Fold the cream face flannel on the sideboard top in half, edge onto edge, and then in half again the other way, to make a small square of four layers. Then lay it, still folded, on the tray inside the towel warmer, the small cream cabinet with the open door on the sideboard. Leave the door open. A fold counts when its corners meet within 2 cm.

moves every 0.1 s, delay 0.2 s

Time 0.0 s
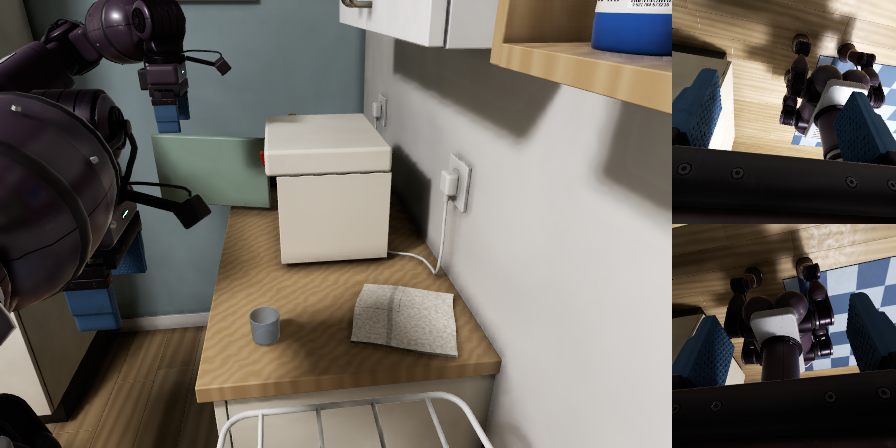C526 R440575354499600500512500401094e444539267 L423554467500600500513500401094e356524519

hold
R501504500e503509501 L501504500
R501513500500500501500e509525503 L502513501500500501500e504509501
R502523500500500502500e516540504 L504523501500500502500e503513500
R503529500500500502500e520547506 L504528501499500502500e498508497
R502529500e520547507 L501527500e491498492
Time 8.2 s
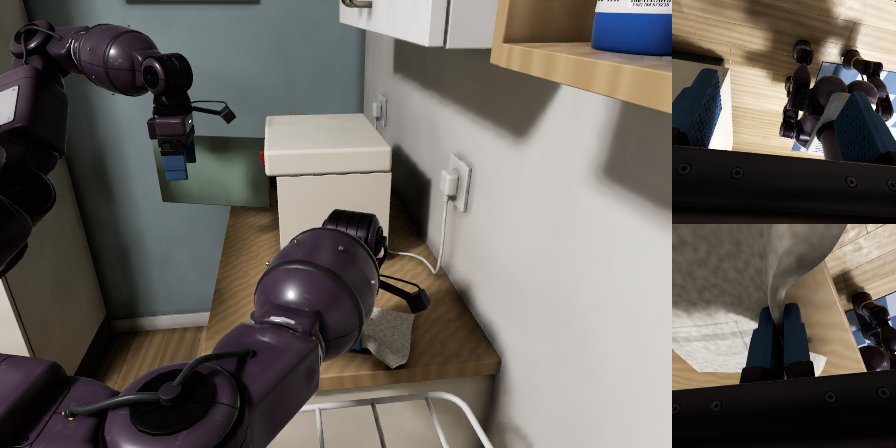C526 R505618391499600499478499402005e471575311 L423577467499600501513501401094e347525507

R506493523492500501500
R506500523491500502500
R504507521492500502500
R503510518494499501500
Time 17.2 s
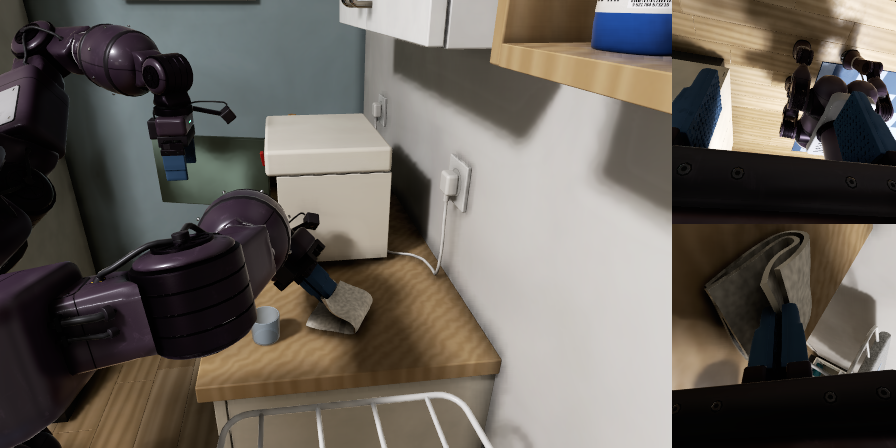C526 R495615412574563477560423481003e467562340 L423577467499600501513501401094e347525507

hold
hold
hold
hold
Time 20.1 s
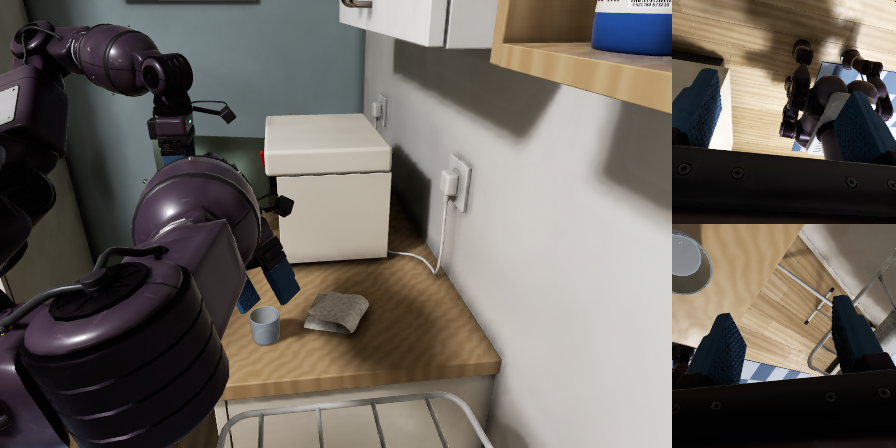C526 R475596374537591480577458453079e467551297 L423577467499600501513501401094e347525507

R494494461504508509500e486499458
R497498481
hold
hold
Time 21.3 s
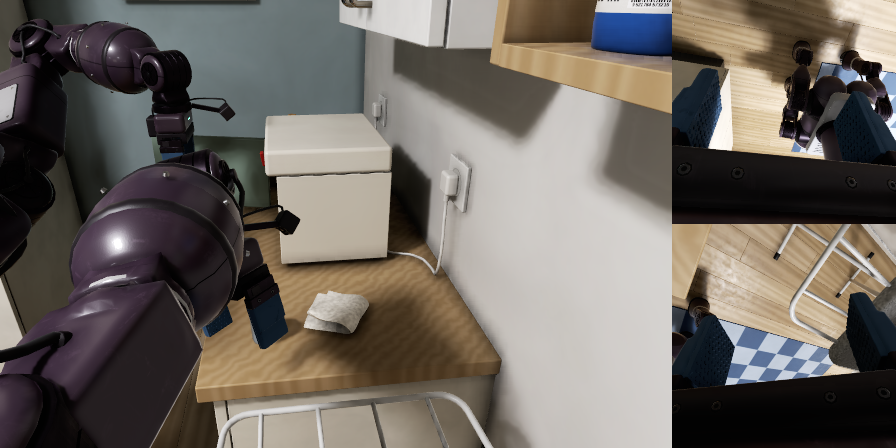C526 R472589358525595482576469443094e461550280 L423573467501600501513501401094e345521507

R499474499500500499500e490484501 L498474500e500485505
R499475499e489482501 L499476500e501486506
R500479500e488481501 L499480499500500499500e503489507
R500480500e487480501 L499480500e504492509
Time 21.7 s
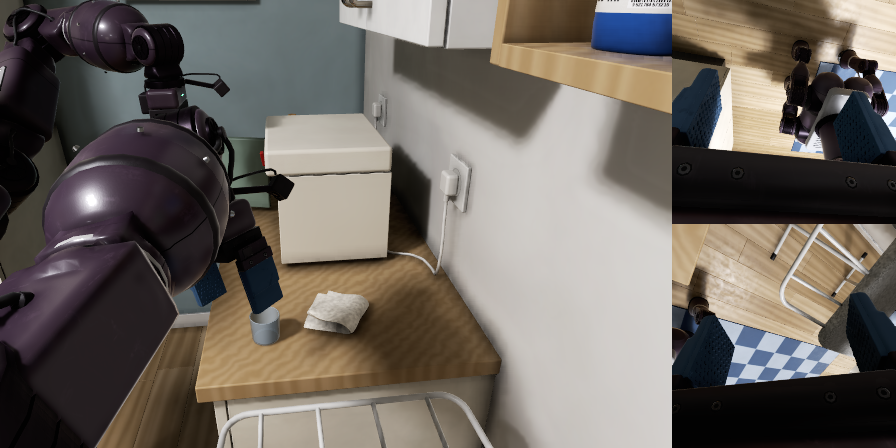C526 R472577358527595482575467443094e456543280 L422561467502600501513500401094e345514509

R499479500500500499500e486479501 L497474500500500498500e500492509
R499478500e485478501 L491465499501500496500e490486504
R499478500e485479501 L485458498501500493500e479479500
R499479500e485479502 L482454497501500492500e473476498
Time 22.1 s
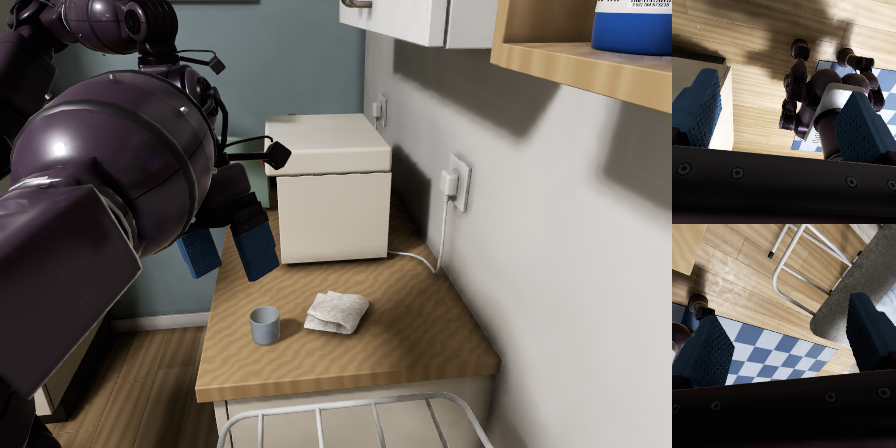C526 R471566358528594482575467443094e450534281 L420548467506600501513501401094e344510512

R500481500e485480502 L481454498501500492500e472476497
R501483500500500501500e485482502 L481456498501500492500e473477497
R501483500e485482503 L481455497501500492500e472477497
R501482500e485483503 L479455497501500492500e472477497
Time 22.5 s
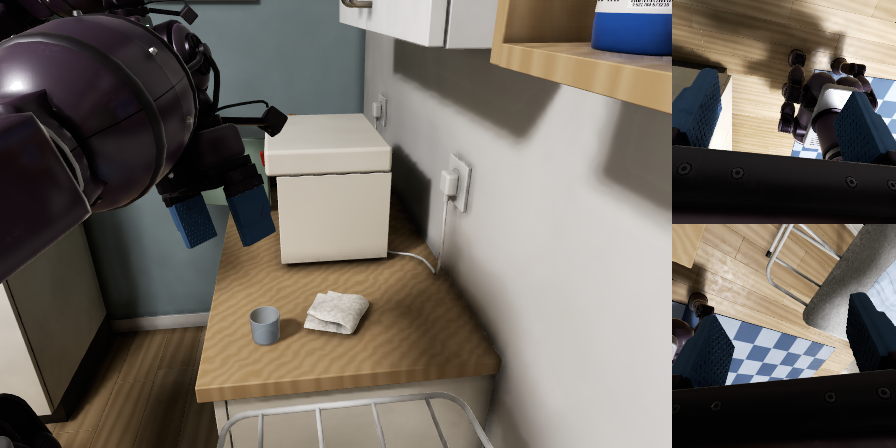C526 R471558358528594482575467443094e444525282 L412530466516599503513500401094e332499511

R501483500500500500500e486484504 L478457497501500492500e473477497
R501484500500500501500e486486505 L479458497501500493500e474478497
R502488500500500501500e487489505 L482463498501500494500e478480498
R502493500500500501500e488492505 L486473498500500495500e484484501
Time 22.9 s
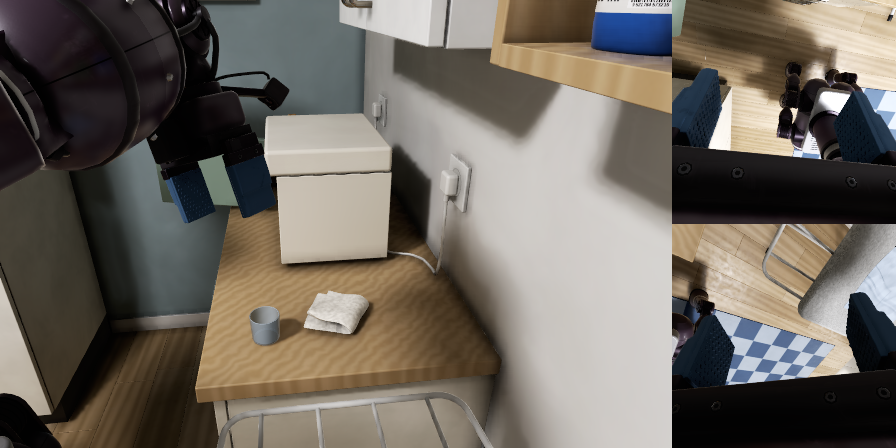C526 R472550358527595482575468443094e437518283 L403511465528596504513500401094e320489510

R502499500500500501500e493501504 L492486499e491491502
R502502501500500501500e499507502
R502503500e502506501 L502500500
hold
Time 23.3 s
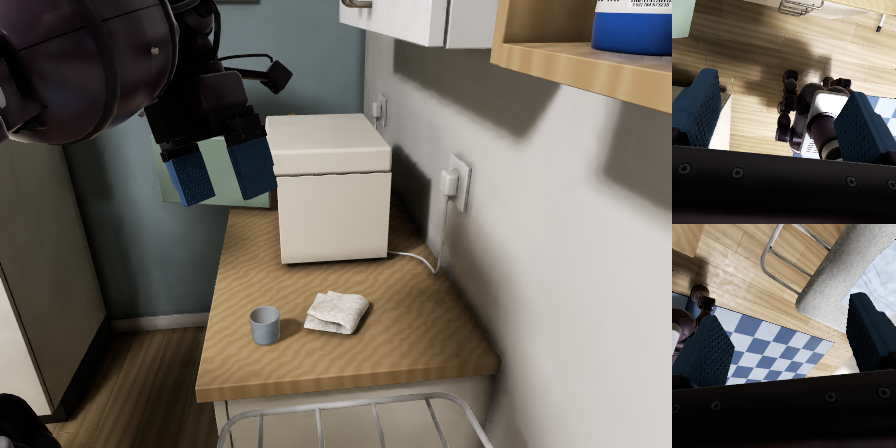C526 R472549359524595482576469443094e434518285 L398501464534594504513500401094e315485510

hold
hold
L500504491492506506500
L503510482484512512496
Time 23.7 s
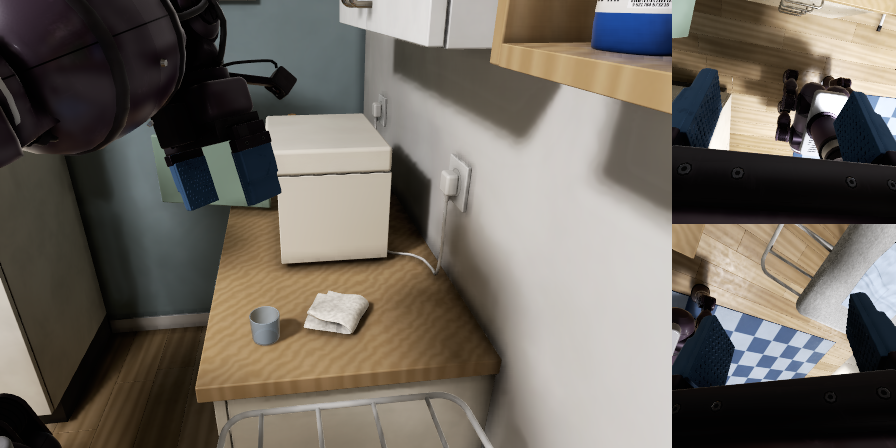C526 R472548358525595482576469442094e434518285 L397501464534594504513500401094e315485510

R501500501 L504511481485516512500e546539520
L503511483488518509500e544538515
L505512482490520507500e539534510
L508518481490522505500e538534506
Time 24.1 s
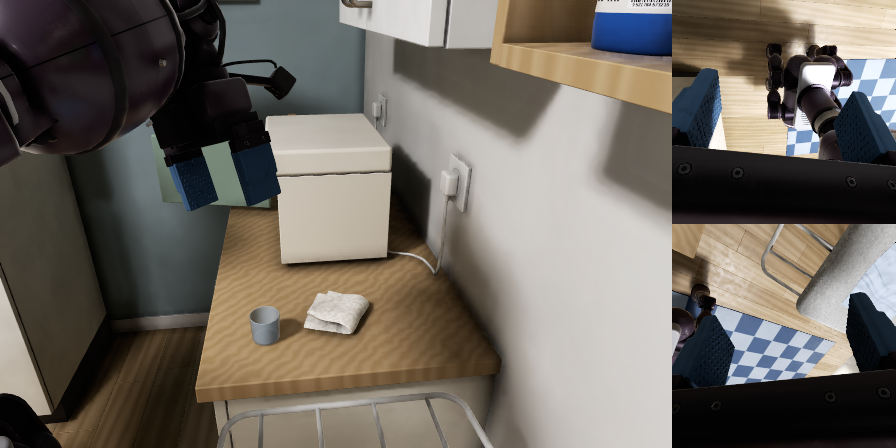C526 R473549359525595481576469443094e434518285 L399505458518597481495482402091e332499517

L512521480489525503496e538535503
L512523480490526501500
L513524479490527498500
L514525478490526496500
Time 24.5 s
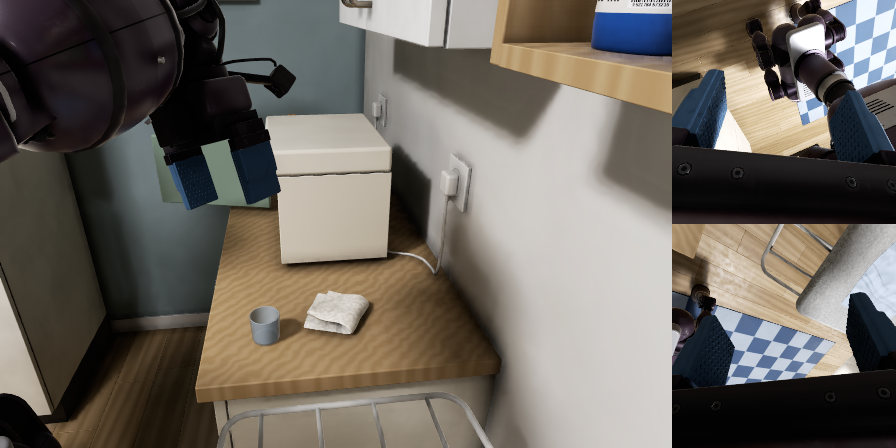C526 R473549359525595481576469443094e434518285 L403513449501593463464466413086e349514518

L514527478490525494495
L514528478490525492500
L515528477490525490500
L515529475490524488500
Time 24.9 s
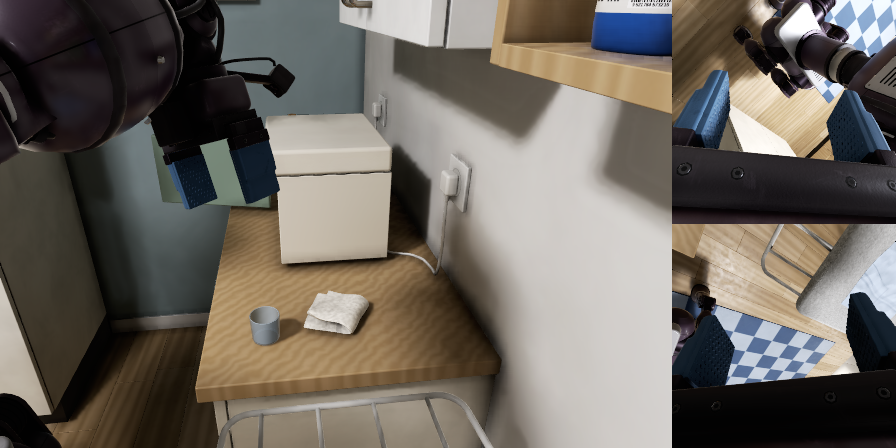C526 R473548358525595481576469443094e434518285 L410526438489586450428458445081e363531515

L514529474490522487496
L514530475490521486500
L515530474490521484500
L515529474490520482500
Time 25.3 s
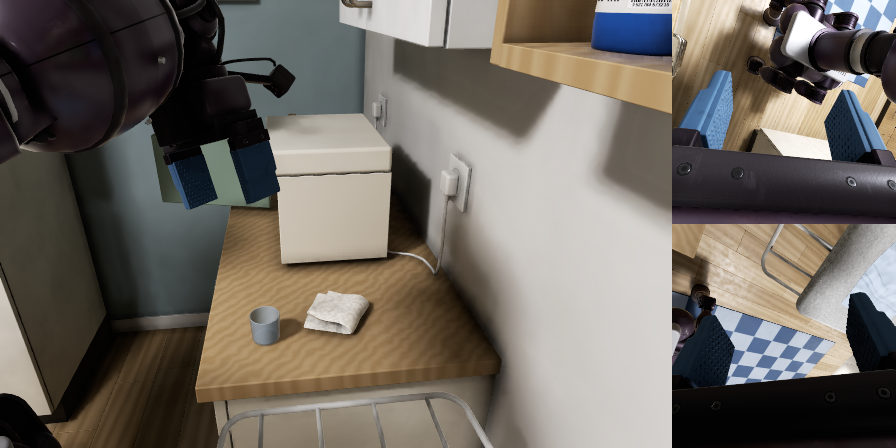C526 R473548358525595481576469443094e434518285 L415538429486580442409466476077e373549508

L515529474491519481496
L516529473492518480500
L518529473492517478500
L519529474493516477500
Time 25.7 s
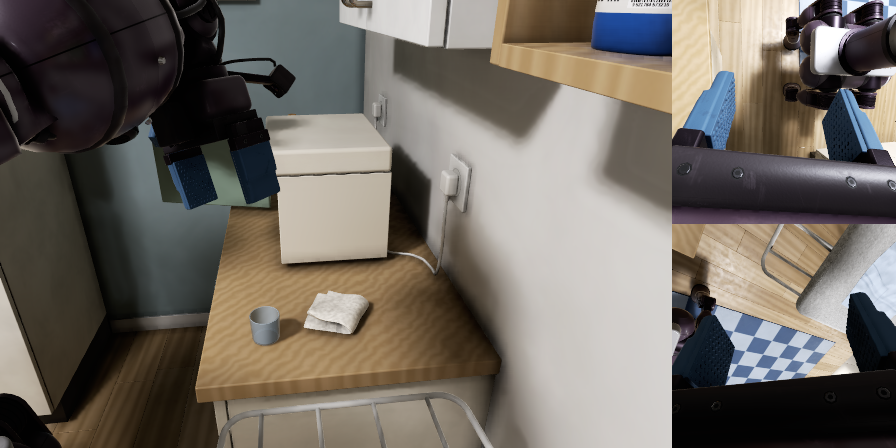C526 R473548358525595481576469443094e434518285 L423552416488575434401495512073e378564499

L521529475495514477496
L524529475496513475500
L527529475498512474500
L532530477500510474500
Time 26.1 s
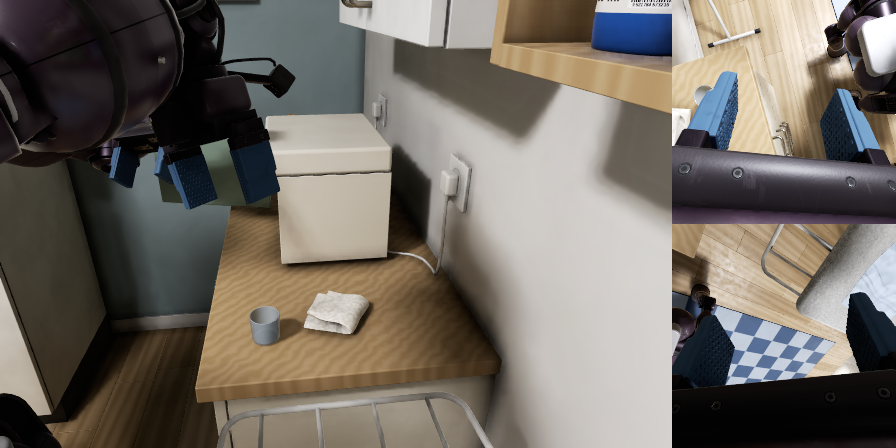C526 R473548358525595481576469443094e434518285 L431564406496571430409526532069e380577489

L537529480503508474495
L540529484506505476500
L543527490508501479500
L546526496510498483500
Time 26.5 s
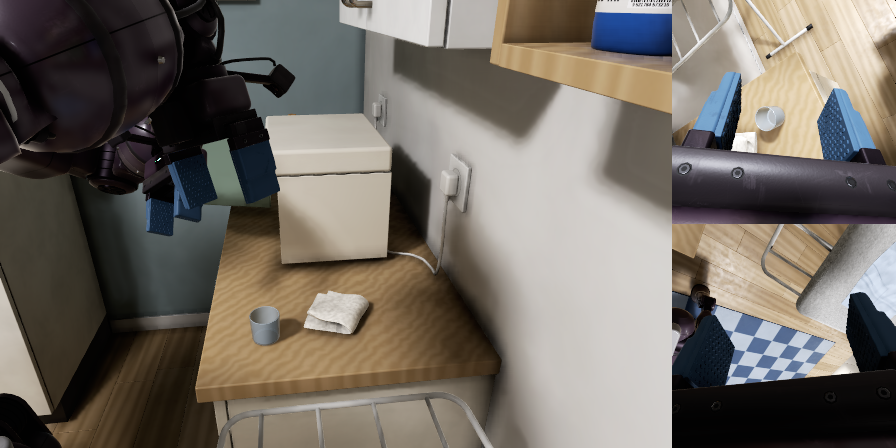C526 R473548358525595481576469443094e434518285 L448578395515571431434559546064e384582481

L548525502512495487496
L549523508513492491500
L548522514514488496500
L547520520514484501500
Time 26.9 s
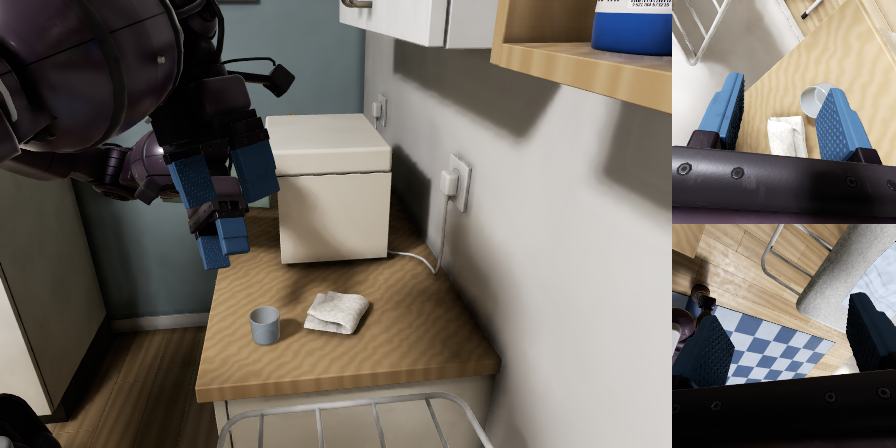C526 R473548358525595481576469443094e434518285 L466589394531575442444564553060e391581474

L544518524513480504496
L540516529512477508500
L534514531511475510500
L526511530509474511500
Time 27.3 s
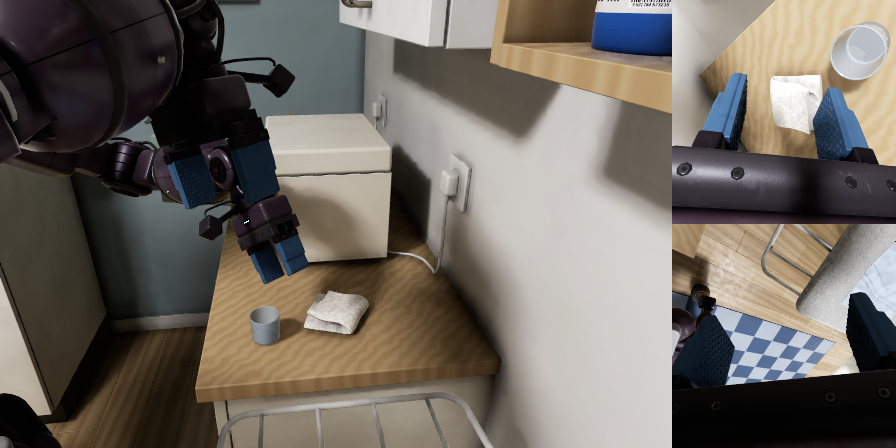C526 R473548358525595481576469443094e434518285 L487598404540587471427549547056e400575467

L517506524506479510500
L508502513503488505500
L502500504501496501497
L500499501501499500497
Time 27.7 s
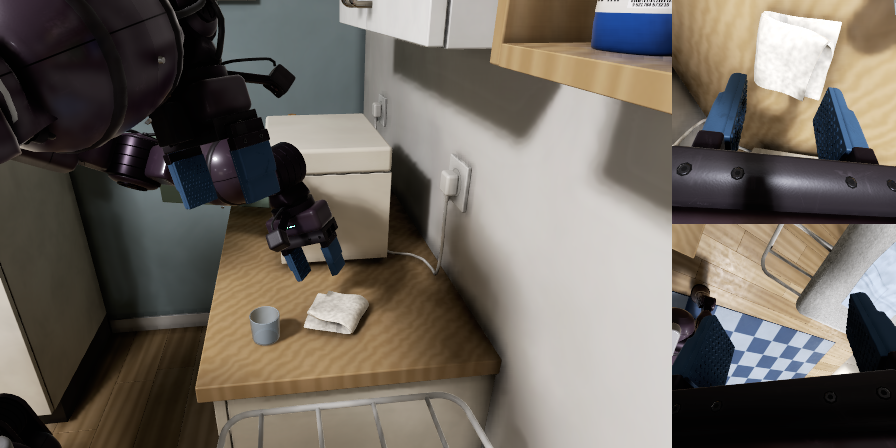C526 R473548358525595481576469443094e434518285 L495602413533594489411535529056e406570461

L501499501500500500497
L501500500500500500500
hold
L500499500
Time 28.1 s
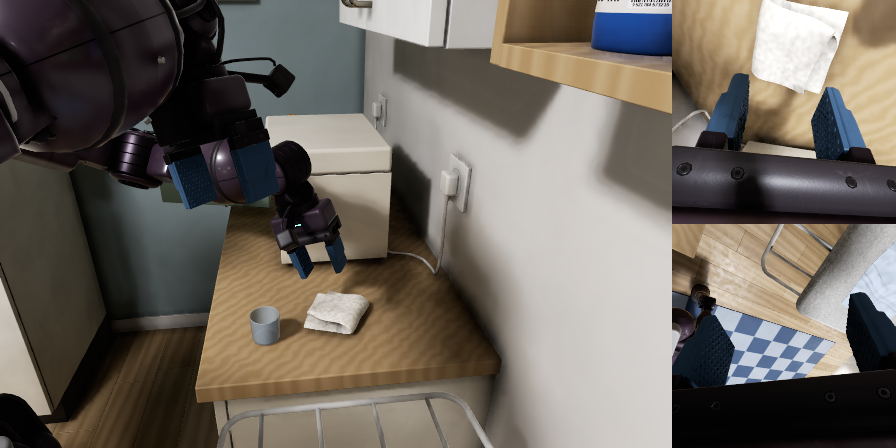C526 R473548358525595482576469442094e434518285 L495602413533594490411535528053e406570461

hold
hold
L515507496500499500500
L530514492
L536517490500499500500
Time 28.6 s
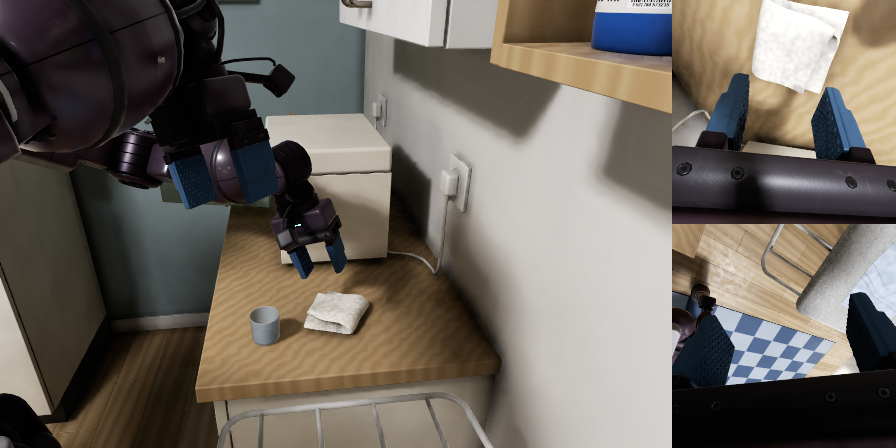C526 R472548359525595481576469442094e434518285 L498603413534594491410535527053e407569459

L534517492500498500500
L526517494
L516518495
L506517497
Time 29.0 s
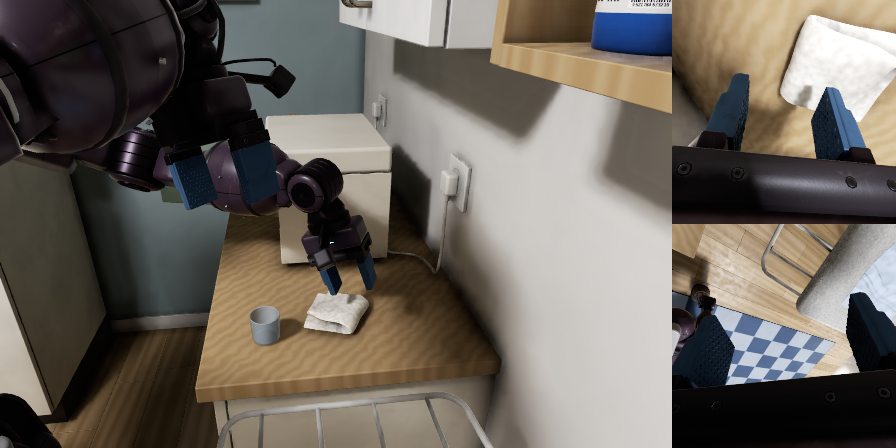C526 R473548359525595481576469443094e434518285 L510609409533594491410534526053e414563442

L499514499
L494511499
L493508498
L494509498
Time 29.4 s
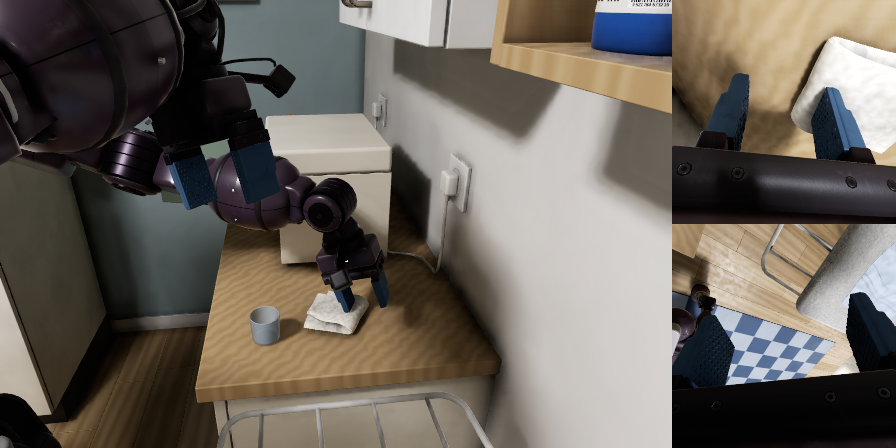C526 R473548358525595481576469442094e434518285 L512616408533594491410535526053e414565438

L496510499
L498508499
hold
L499507499500500501503
